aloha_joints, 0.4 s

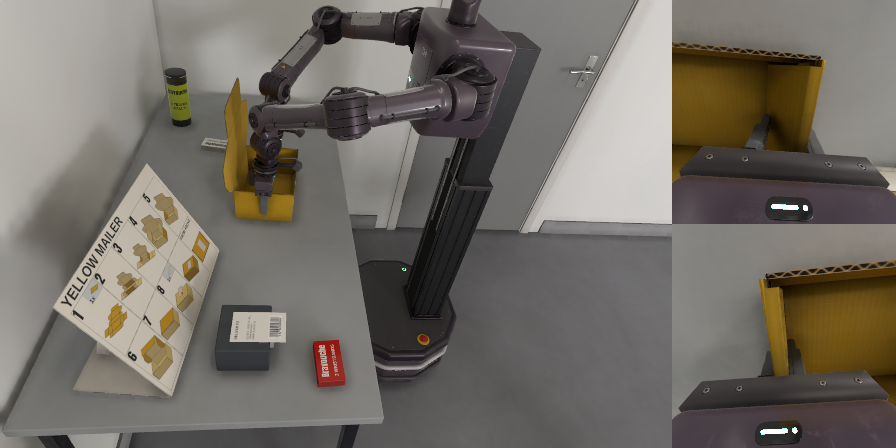R joints 85 21 -115 76 -63 1 150, 520 -120 26, 0 -1 -100, 7 100 -1, 9. L joints 85 19 -113 72 -66 3 140, 535 114 43, 0 0 -100, 8 100 0, 39. Torso joints 775. Base. Camera 498 1140 855, -13 -75 -64, -99 8 11
[1.489, 0.337, -1.966, 1.261, -1.145, 0.045, 2.446, 0.35, 1.477, 0.368, -2.005, 1.321, -1.096, 0.019, 2.619, 0.08, 0.775, 0.000, 0.000, 0.000]

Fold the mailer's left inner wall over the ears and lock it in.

[1.475, 0.371, -1.971, 1.255, -1.126, 0.046, 2.412, 0.00, 1.456, 0.358, -2.014, 1.293, -1.079, 0.026, 2.605, 0.07, 0.774, 0.000, 0.000, 0.000]
